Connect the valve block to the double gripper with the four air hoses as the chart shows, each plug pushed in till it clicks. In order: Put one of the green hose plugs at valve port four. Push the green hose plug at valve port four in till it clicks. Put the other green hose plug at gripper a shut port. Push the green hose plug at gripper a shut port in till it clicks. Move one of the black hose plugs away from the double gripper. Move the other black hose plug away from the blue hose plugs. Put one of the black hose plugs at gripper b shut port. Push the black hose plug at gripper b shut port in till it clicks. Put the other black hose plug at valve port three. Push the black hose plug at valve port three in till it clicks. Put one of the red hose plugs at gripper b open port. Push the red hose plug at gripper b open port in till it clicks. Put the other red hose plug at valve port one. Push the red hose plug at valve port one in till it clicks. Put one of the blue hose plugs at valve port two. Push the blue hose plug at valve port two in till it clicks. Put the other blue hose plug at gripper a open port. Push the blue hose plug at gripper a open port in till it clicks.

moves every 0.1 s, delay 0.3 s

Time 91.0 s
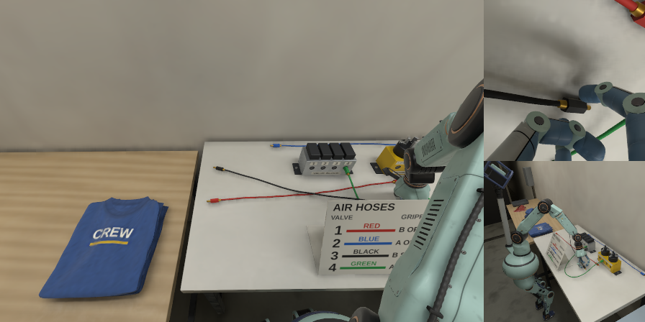C548 R650662345534594499594466496038t500528601i523512644m476513644e591539303

Ri499500500
Rt500500501i491495500m509495500
Rt500500501i486493496m515492495
Ri483490492m517490492
Ri483491491m516490491
Ri484491489m516491489
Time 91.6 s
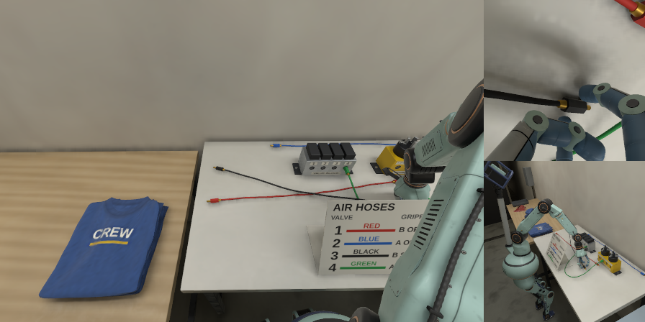C548 R650662345534594499594466496033t500528602i520511647m481511647e591539303

Ri483494489m517494489
Ri481497489
Rt500500499i481499490m516498491
Rt500500498
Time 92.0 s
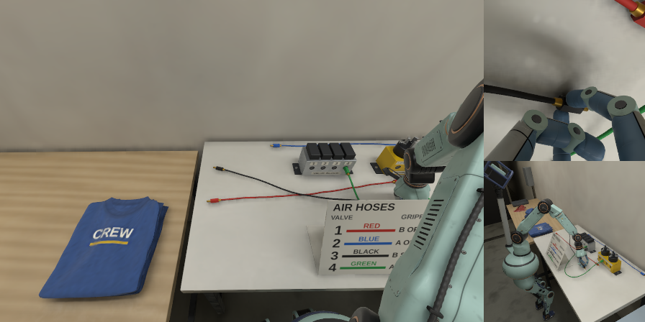C548 R650662345534594499594466496019t500528602i512502642m488501642e591539303

Rm517499491
hold
hold
R500496500
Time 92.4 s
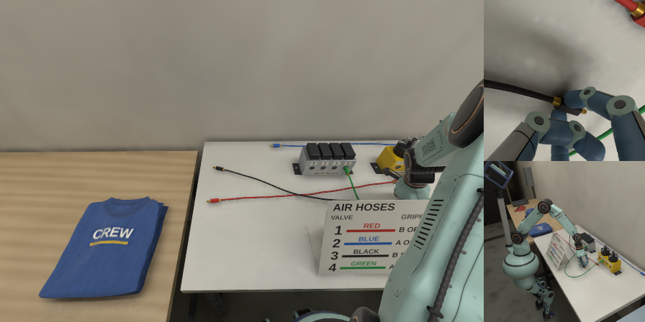C548 R650662345534594499594466496019t500528601i511503642m487500642e591539303

R500492500
R500486500
R500482500
R500477500
